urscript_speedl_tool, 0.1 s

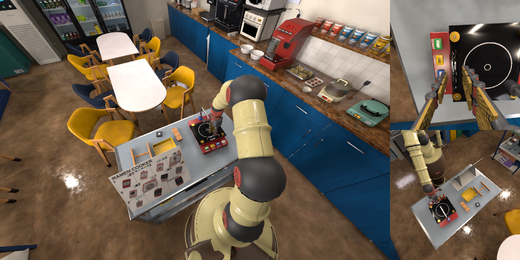R 138 845 611, 0 100 0, -40 0 92, 32. Base. Head -19 53. Camera 1013, 0 80 60, 100 0 0

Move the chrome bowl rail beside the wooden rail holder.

speedl(in_tool([-0.025, 0.003, 0.087, 0.02, 0.01, 0.05]), a=5)
rq_move(192)
set_base([0.000, 0.000, 0.00])
set_head([0.00, 0.00])
